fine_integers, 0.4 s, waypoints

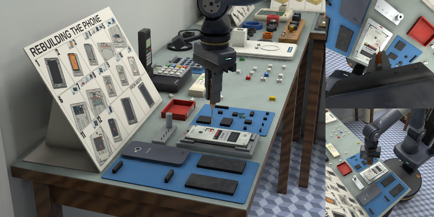R 517 0 104, 0 0 -100, 74 -67 0, 13. Base. Camera 254 1055 537, 32 -86 -39, -94 -34 -2
51733,6,10401,-28740,-12672,-65,1342,0,0,0

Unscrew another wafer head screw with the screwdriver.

47904,100,10431,-31415,1222,42,0,2,-24,4
